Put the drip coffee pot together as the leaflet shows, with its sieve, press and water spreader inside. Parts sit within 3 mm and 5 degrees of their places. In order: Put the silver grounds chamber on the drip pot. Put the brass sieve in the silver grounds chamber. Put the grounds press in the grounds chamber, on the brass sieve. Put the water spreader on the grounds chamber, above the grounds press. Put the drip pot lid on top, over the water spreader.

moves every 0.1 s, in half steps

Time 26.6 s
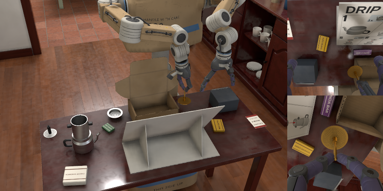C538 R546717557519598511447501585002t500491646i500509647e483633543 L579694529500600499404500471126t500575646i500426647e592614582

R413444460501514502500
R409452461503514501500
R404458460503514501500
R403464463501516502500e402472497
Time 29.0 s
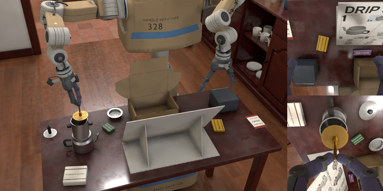C538 R429702509523597500501500600002t500491646i500509647e403624561 L579694529500600499404500471126t500575646i500426647e593614582

R484508497t500504498i500494497
hold
hold
hold
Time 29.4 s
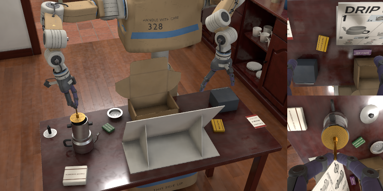C538 R426703508522598499502500600002t500491646i500509647e403625561 L579694529500600499404500471126t500575646i500426647e593614582

Ri500494498
hold
R504496505
R506494506
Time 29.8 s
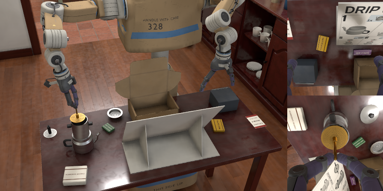C538 R426703508522598499503500600002t500491646i500509647e403625561 L579694529500600499404500471126t500575646i500426647e593614582

hold
hold
hold
R504502501503500501500
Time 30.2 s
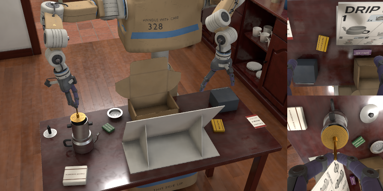C538 R427703508522598499503500600002t500491646i500509647e403625561 L579694529500600499404500471126t500575646i500426647e593614582

R506508500504500501500e521494480
R506510500504500501500
R503510503
R500512506
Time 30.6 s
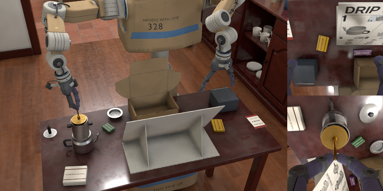C538 R428705508521598502503497600002t500491646i500509647e406625559 L579694528500600499404500471126t500575646i500426647e593614582

R499512504
R501514504
R503518503
R504526505
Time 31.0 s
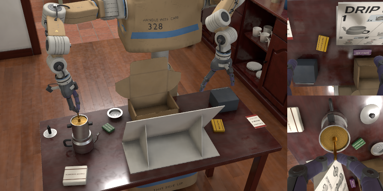C538 R428709508521598502502497600002t500491646i500509647e405626558 L579694529500600499404500471126t500575646i500426647e593614582

R504534505
R504540505
R503544501
R503542501
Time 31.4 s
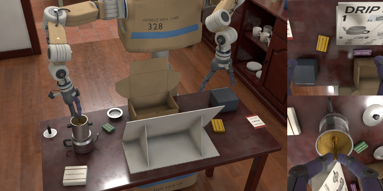C538 R428719508521598502503497600002t500491646i500509647e406630557 L579694529500600499404500471126t500575646i500426647e593614582

R501536502
R501526502
R501518504t500503499
R501510504
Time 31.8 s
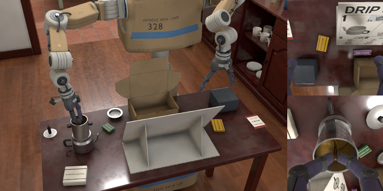C538 R428726508521598502503497600002t500491646i500509647e407634556 L579694529500600499404500471126t500575646i500426647e593614582

hold
hold
hold
Rt500502499i500497499
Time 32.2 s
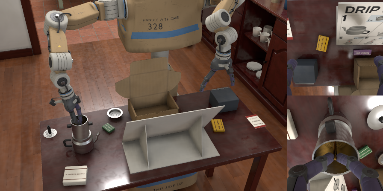C538 R428726507521598502503497600002t500491646i500509647e407634556 L579694529500600499404500471126t500575646i500426647e593614582

Rt500501500i500500501
Rt500498500i500502500
Rt500496500i500504500
Ri500503499
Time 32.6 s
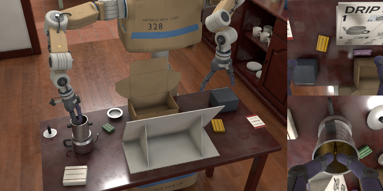C538 R428726507521598502503498600005t500489646i500511647e407634556 L579694529500600499404500471126t500575646i500426647e593614582

hold
hold
R501496504
R501488504
R501472504
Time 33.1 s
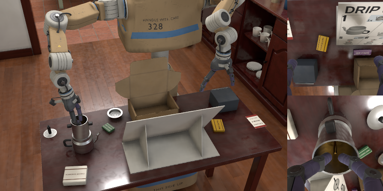C538 R428726508521598502503497600010t500486646i500513647e407634556 L579694529500600500404500471126t500575646i500426647e593614582

R497456503
R488444502
R466450499
R436470498
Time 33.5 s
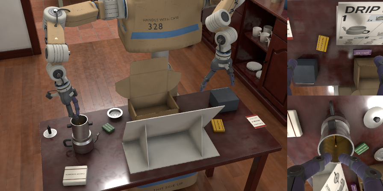C538 R424716507521598501503498600010t500486646i500513647e405630558 L579694529500600499404500471126t500575646i500426647e593614582

R413492506
R405514517
R408530529
R415542537498500501500
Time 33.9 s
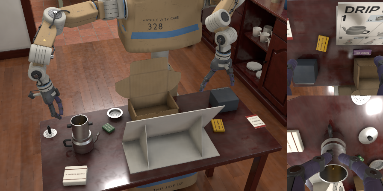C538 R405719509522598502503497600010t500486646i500513647e404632559 L579694529500600499404500471126t500575646i500426647e593614582

R420554546e482544515
R429560551496500501500e479550520 Le493506498
R437566557e480548523
R448564558e482534527
